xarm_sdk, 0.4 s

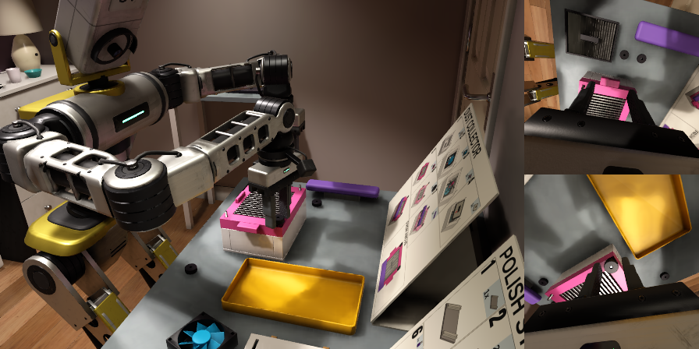R 438 -25 901, -1 0 -100, -30 -96 1, 36. L 381 157 940, 0 0 -100, 100 1 0, 58. Base. Camera 710 -734 1351, -35 83 -43, 93 36 -6
right.set_servo_cartesian([438.3, -24.6, 900.8, 179.6, 0.3, -17.2])
right.set_gripper_position(280)
left.set_servo_cartesian([381.0, 156.6, 940.1, 180.0, -0.1, 90.6])
left.set_gripper_position(446)
base.move(0.0, 0.0, 0.0)

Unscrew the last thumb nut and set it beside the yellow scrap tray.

right.set_servo_cartesian([438.5, -24.8, 900.7, 179.6, 0.3, -45.7])
left.set_servo_cartesian([380.8, 156.3, 940.4, 180.0, -0.1, 90.6])
base.move(-0.1, 0.0, 0.0)
